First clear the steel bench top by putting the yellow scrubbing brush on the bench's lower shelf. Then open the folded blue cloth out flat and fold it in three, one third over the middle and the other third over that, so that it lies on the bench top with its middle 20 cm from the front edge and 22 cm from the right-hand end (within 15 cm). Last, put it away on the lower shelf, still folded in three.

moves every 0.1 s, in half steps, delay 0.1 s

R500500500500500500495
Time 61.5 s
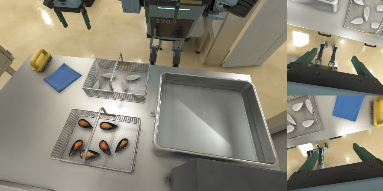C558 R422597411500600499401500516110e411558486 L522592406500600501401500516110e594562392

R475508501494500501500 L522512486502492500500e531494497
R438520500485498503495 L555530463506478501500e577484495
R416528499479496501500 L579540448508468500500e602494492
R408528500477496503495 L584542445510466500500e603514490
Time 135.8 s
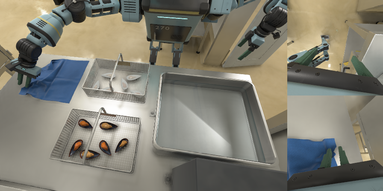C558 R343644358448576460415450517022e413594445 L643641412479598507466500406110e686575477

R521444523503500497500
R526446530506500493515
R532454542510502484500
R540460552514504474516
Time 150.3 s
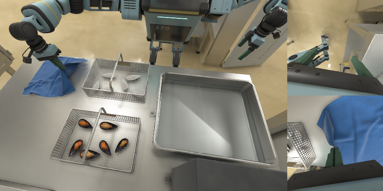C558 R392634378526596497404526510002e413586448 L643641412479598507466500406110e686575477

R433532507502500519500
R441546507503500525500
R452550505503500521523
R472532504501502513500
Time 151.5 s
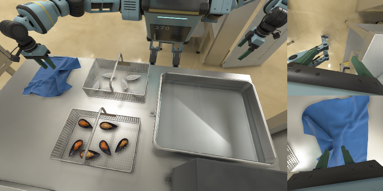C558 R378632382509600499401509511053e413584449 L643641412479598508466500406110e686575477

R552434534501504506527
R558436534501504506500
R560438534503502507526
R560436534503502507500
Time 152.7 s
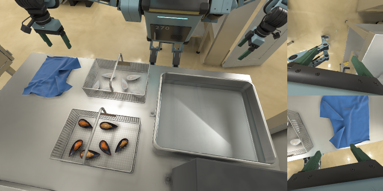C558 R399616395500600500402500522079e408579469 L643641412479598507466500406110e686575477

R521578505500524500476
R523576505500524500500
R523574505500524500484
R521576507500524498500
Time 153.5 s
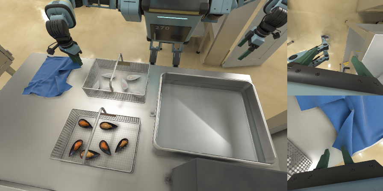C558 R407645396500600499413500550037e404589474 L643641412479598507466500406110e686575477

R502530500
R500518500
hold
hold
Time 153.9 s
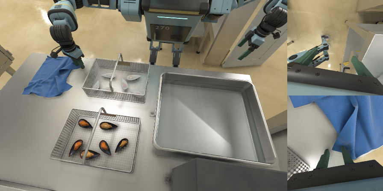C558 R407650396500600500414500551037e404591474 L643641412479598507466500406110e686575477

hold
R500508500
R500512500
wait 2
R496506501500500498492
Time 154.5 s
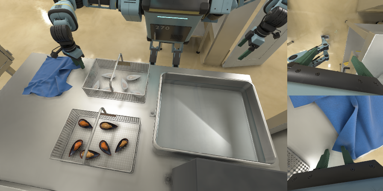C558 R407650396499600500414500551037e404591473 L643641412479597507466500406110e686575477

R493502505500500498484
R491502504
R493502505498500500490
R493502505500500500490
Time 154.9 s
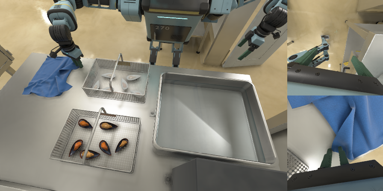C558 R406650397500600500414500551011e404591475 L643641412479598507466500406110e686575477

R493500505500500500494
R491498504500500500494
R493496505
R495496503
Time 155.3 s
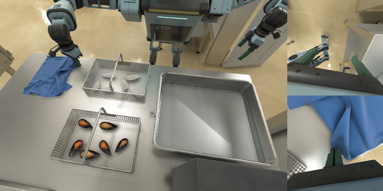C558 R404650398500600500414500551002e404592475 L643641412479598507466500406110e686575477

R498496502
R500488500
R500482500
R500486500
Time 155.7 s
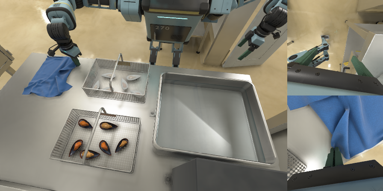C558 R404648398500600500414500551002e404592476 L643641412479598507466500406110e686575477

R500494500
hold
hold
R488482508494502490500
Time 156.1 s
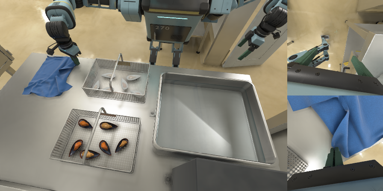C558 R404647398500600500414500551002e404591476 L643641412479598507466500406110e686575477

R476466517487504483500
R466466525484506478500
R460476530485508476500
R458486532483508476500
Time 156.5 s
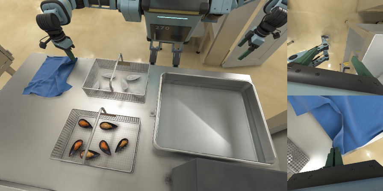C558 R397640403515598489418518554002e402598485 L643641412479597507466500406110e686575477

R456496531483508476500
R458506533483508474500
R458516532487506477500
R458526532491504486500
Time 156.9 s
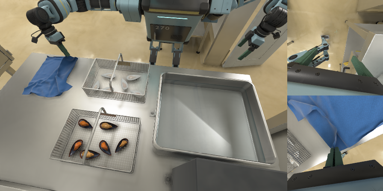C558 R389640410530593477425538554002e402606491 L643641412479597507466500406110e686575477

R463530529497502495522
R478518517
R492502506500500500500
R498496500
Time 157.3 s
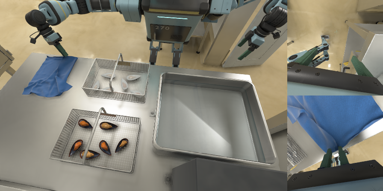C558 R383645414534591474427542554024e403611494 L643641412479598507466500406110e686575477

R500494500
R502474500
R504450499
R510450484501490504500
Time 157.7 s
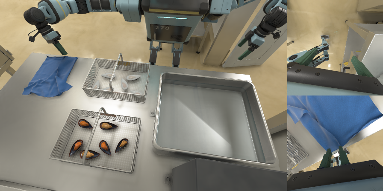C558 R383639414534590474427543554024e402610493 L643641412479598507466500406110e686575477

R516464465500480510503
R520478447501474515500
R522484439501472515503
R523488435500470516500e507442442
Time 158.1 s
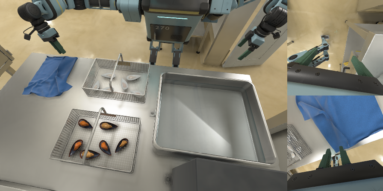C558 R387634406530593479417536543029e402601487 L643641412479598507466500406110e686575477

R523488433498468516500e510450437
R524488432498468516500e515454436
R524486432498470516503
R523488433498470516500
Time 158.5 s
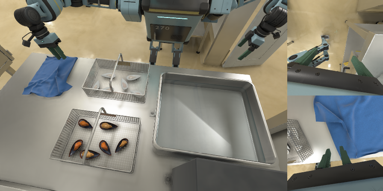C558 R392631392523596485406526522032e404589474 L643641412479598507466500406110e686575477

R523486433498470516500
R523486433500470516500
R524486432500470516503
R524488432498470516500
